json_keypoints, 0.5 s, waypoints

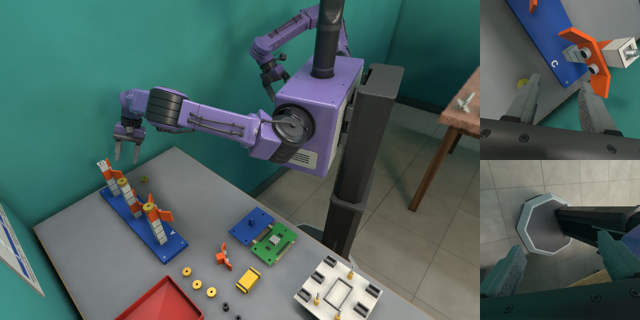R 255 -222 192, -49 -1 -87, -86 16 48, 94. L 621 333 137, 11 43 -90, 81 48 33, 50. Base. Camera -142 796 758, 40 -65 -64, -87 -49 -6
{"right": {"points": [313.3, -220.6, 296.6, 304.1, -231.0, 164.5, 205.7, -212.7, 219.1]}, "left": {"points": [608.3, 280.9, 244.3, 649.4, 349.6, 148.3, 592.8, 315.8, 125.3]}, "base": [0.0, 0.0, 0.000]}

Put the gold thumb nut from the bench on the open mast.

{"right": {"points": [313.4, -220.5, 296.5, 304.2, -230.9, 164.4, 205.8, -212.6, 219.0]}, "left": {"points": [612.7, 299.8, 194.8, 622.6, 335.2, 75.4, 603.1, 268.2, 74.3]}}
